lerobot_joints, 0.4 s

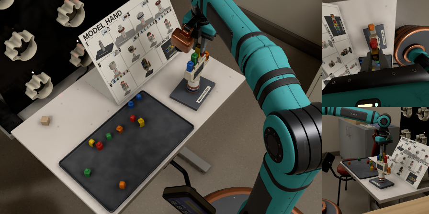R joints 49 -3 104 0 79 -132, 430 -427 229, 0 0 -100, -99 13 0, 19. Camera 155 405 1089, 26 -52 -81, -90 -44 -1
{"j1.pos": 49.2, "j2.pos": -2.8, "j3.pos": 103.9, "j4.pos": 0.0, "j5.pos": 79.0, "j6.pos": -131.6, "grip.pos": 17}

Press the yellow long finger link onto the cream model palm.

{"j1.pos": 49.1, "j2.pos": -2.9, "j3.pos": 104.1, "j4.pos": 0.0, "j5.pos": 79.0, "j6.pos": -131.5, "grip.pos": 10}
